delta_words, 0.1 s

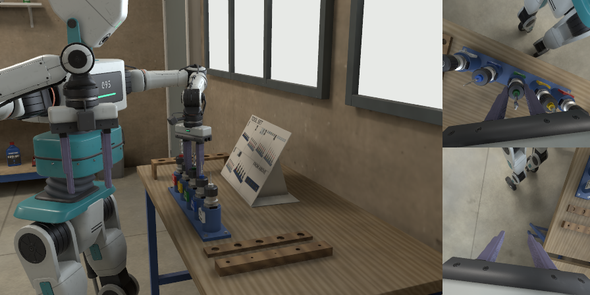R -279 286 855, 0 100 0, 91 0 42, 64. L -98 438 1426, 0 100 0, -76 0 65, 41. Base. Camera 580, 0 24 97, 100 1 0

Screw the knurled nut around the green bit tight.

R right 0 L right 1 down 1 cw 27 close 10 B500500500
